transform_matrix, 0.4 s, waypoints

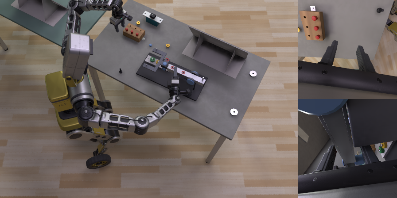R 637 -18 191, 35 94 -1, 3 -2 -100, 54. L 383 355 274, 0 0 -100, -84 -54 0, 44. Base. Camera 201 -931 1826, 12 43 -90, 96 -29 -1
right matrix: 0.936 0.028 0.352 0.637 -0.351 -0.018 0.936 -0.018 0.032 -0.999 -0.007 0.191; gripper: 0.054
left matrix: 0.540 -0.842 -0.001 0.383 -0.842 -0.540 -0.002 0.355 0.001 0.002 -1.000 0.274; gripper: 0.044
base: 0.000 0.000 0.000

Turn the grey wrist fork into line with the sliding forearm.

right matrix: 0.936 -0.076 0.344 0.583 -0.352 -0.203 0.914 -0.086 0.000 -0.976 -0.216 0.194
left matrix: 0.849 -0.529 -0.004 0.420 -0.529 -0.849 0.000 0.277 -0.004 0.002 -1.000 0.278; gripper: 0.054
